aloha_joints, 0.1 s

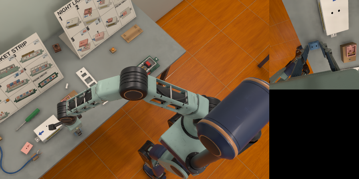R joints -38 52 10 88 -12 42 -34, 421 396 41, -1 0 -100, 100 -4 -1, 48. Torso joints 387. Base. Camera 26 489 1467, 23 -29 -93, -69 -72 6
[-0.665, 0.899, 0.183, 1.530, -0.211, 0.738, -0.597, 0.35, 0.387, 0.000, 0.000, 0.000]

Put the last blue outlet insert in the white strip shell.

[-0.665, 0.907, 0.181, 1.536, -0.213, 0.721, -0.596, 0.35, 0.387, 0.000, 0.000, 0.000]
